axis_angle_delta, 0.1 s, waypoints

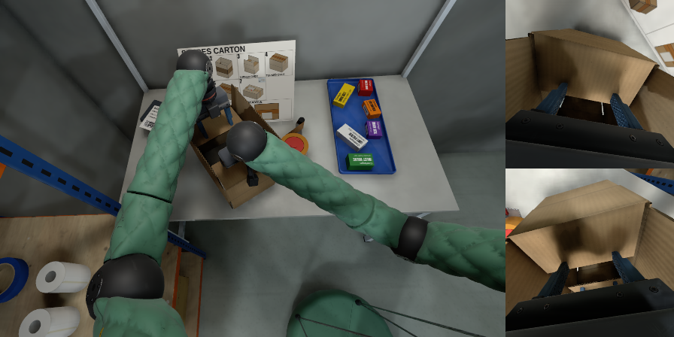R 762 42 209, 41 0 -91, -1 100 0, 80. L 884 43 209, -19 0 -98, 1 -100 0, 80. Base. Camera 414 157 845, 40 -19 -90, -52 -85 -6

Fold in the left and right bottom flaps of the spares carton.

right position: -0.1 0.1 0.9; rotation: -0.41 -0.91 0.10 0.1
left position: 0.1 0.0 1.0; rotation: -0.63 0.78 0.03 0.2
base: 0.0 0.0 0.0
